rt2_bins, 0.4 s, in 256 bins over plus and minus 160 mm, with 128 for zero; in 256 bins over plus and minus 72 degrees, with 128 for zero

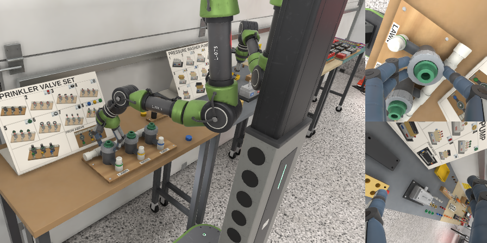R 389 -485 261, 53 -46 -71, 53 -47 71, 126, tips 0 -75 146, 12 74 147, -12 74 147. L 381 322 91, 0 0 -100, 89 46 0, 49, tips 0 34 145, 12 -32 146, -12 -33 146. Camera -433 893 792, 55 -67 -50, -73 -67 11

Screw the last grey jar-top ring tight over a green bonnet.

0 128 128 128 128 128 128 0 128 128 128 128 128 128 128 128 128 128 128 128 128 128 128 138 128 144 131 128 115 130 128 115 130
